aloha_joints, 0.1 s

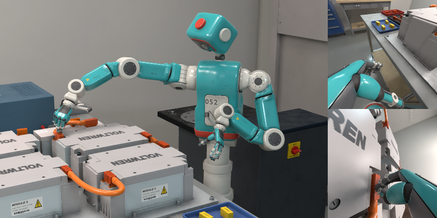R joints -53 128 -18 45 33 34 94, 366 -503 997, 8 -28 -96, 100 2 8, 0, tips 7 31 79, 14 30 79, 4 34 81, -7 28 37, -14 28 33. L joints 18 21 -65 143 -16 -104 128, 241 -5 926, 34 -66 -67, -70 -66 29, 63, tips 10 8 81, 14 -69 82, 3 -70 83, -8 -70 80, -19 -69 68. Torso joints 385. Camera 2035 299 1588, -93 -24 -27, -25 97 0
[0.313, 0.375, -1.140, 2.499, -0.281, -1.814, 2.230, 1.00, 0.010, 0.008, 0.081, 0.014, -0.069, 0.082, 0.003, -0.070, 0.083, -0.008, -0.070, 0.080, -0.019, -0.069, 0.068, -0.920, 2.231, -0.319, 0.786, 0.579, 0.587, 1.647, 0.00, 0.007, 0.031, 0.079, 0.014, 0.030, 0.079, 0.004, 0.034, 0.081, -0.007, 0.028, 0.037, -0.014, 0.028, 0.033, 0.385]

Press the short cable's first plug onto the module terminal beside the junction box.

[0.316, 0.370, -1.139, 2.498, -0.280, -1.819, 2.228, 1.00, 0.010, 0.008, 0.081, 0.014, -0.069, 0.082, 0.003, -0.070, 0.083, -0.008, -0.070, 0.080, -0.019, -0.069, 0.068, -0.962, 2.218, -0.290, 0.768, 0.586, 0.587, 1.635, 0.00, 0.011, 0.041, 0.075, 0.014, 0.030, 0.080, 0.003, 0.029, 0.078, -0.007, 0.028, 0.037, -0.014, 0.028, 0.033, 0.385]
